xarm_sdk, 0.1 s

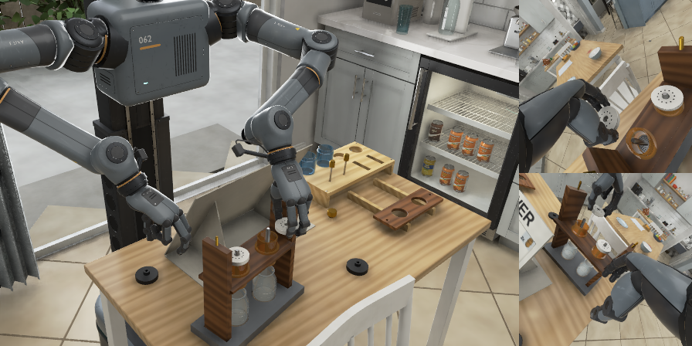R 463 -242 228, 0 1 -100, 91 41 1, 65, tips 17 6 124, 27 87 125, 6 87 125, -13 40 66. L 613 -26 260, 1 0 -100, -97 22 -1, 46, tips 17 -15 124, 26 -76 125, 6 -78 124, -13 -42 57. Base. Camera 1259 -703 937, -64 58 -51, 66 75 3
right.set_servo_cartesian([463.1, -241.8, 227.9, 179.7, -0.2, 114.4])
right.set_gripper_position(573)
right.move_thumb(16.8, 5.9, 123.7)
right.move_index(27.2, 87.0, 125.0)
right.move_middle(5.6, 87.1, 124.8)
right.move_ring(-13.1, 40.1, 66.2)
left.set_servo_cartesian([613.0, -25.6, 259.6, -179.6, 0.0, -102.9])
left.set_gripper_position(404)
left.move_thumb(17.0, -15.0, 123.6)
left.move_index(26.2, -76.2, 124.8)
left.move_middle(5.6, -78.0, 124.4)
left.move_ring(-13.5, -41.9, 56.7)
base.move(0.0, 0.0, 0.0)

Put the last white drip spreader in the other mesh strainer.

right.set_servo_cartesian([461.1, -250.0, 225.3, 179.8, -0.2, 114.4])
right.set_gripper_position(572)
right.move_thumb(16.9, 6.6, 123.7)
right.move_index(27.5, 86.3, 124.9)
right.move_middle(5.6, 86.5, 124.8)
right.move_ring(-13.4, 40.7, 65.5)
left.set_servo_cartesian([591.6, -31.7, 256.7, -179.6, 0.0, -97.8])
left.set_gripper_position(274)
left.move_thumb(17.5, -30.4, 121.6)
left.move_index(25.7, -69.7, 123.9)
left.move_middle(5.6, -70.3, 122.6)
left.move_ring(-13.4, -42.4, 56.7)
